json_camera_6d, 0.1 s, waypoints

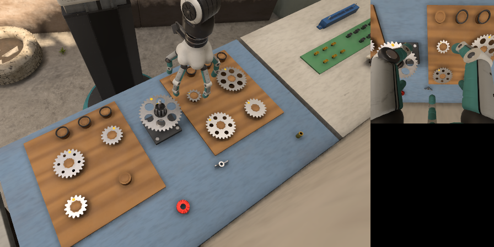R 20 -145 739, -5 48 88, 94 33 -12, 132, tips 0 -75 147, 70 -23 147, 44 60 147, -44 60 147, -70 -23 147. Base. Camera 770, 5 -47 -88
{"arm": {"position": [0.020, -0.145, 0.739], "rotation": [0.348, -0.814, 0.465, 0.936, 0.330, -0.123], "gripper": 0.132, "thumb": [0.000, -0.075, 0.147], "index": [0.070, -0.023, 0.147], "middle": [0.044, 0.060, 0.147], "ring": [-0.044, 0.060, 0.147], "little": [-0.070, -0.023, 0.147]}, "base": [0.000, 0.000, 0.000]}

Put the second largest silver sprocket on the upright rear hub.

{"arm": {"position": [0.088, -0.177, 0.806], "rotation": [0.357, -0.816, 0.454, 0.933, 0.338, -0.126], "gripper": 0.158, "thumb": [0.000, -0.091, 0.147], "index": [0.086, -0.028, 0.147], "middle": [0.053, 0.073, 0.147], "ring": [-0.053, 0.073, 0.147], "little": [-0.086, -0.028, 0.147]}, "base": [0.000, 0.000, 0.000]}
